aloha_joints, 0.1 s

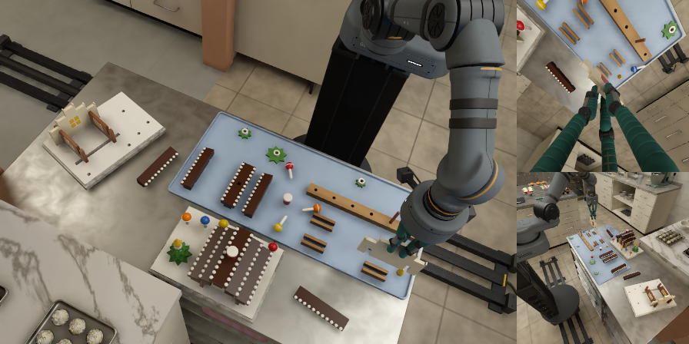R joints -4 -24 46 81 -17 62 -78, 607 213 180, 0 0 -100, -100 1 0, 14. Torso joints 855. Base. Camera 1063 18 1008, -50 -15 -85, -41 91 8
[-0.066, -0.415, 0.801, 1.413, -0.294, 1.081, -1.370, 0.11, 0.855, 0.000, 0.000, 0.000]

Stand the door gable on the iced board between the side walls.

[-0.072, -0.408, 0.788, 1.398, -0.306, 1.117, -1.382, 0.07, 0.855, 0.000, 0.000, 0.000]
